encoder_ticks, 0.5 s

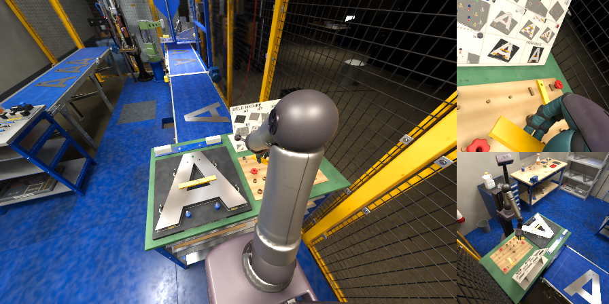R joints 20 21 5 116 113 -30 -88, 476 -194 153, -7 -7 -100, 60 -80 1, 20, tips 15 29 124, 23 64 126, 6 64 125, -10 43 56, -22 41 51. Torso joints 727. Base. Camera 19 129 764, 66 -20 -72, -29 -96 0
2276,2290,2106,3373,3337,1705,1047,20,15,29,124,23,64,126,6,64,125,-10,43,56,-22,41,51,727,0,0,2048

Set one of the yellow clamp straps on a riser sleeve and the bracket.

2156,2185,2183,3538,3252,1727,1165,5,18,55,114,21,49,121,6,52,120,-11,43,56,-21,41,51,727,0,0,2048
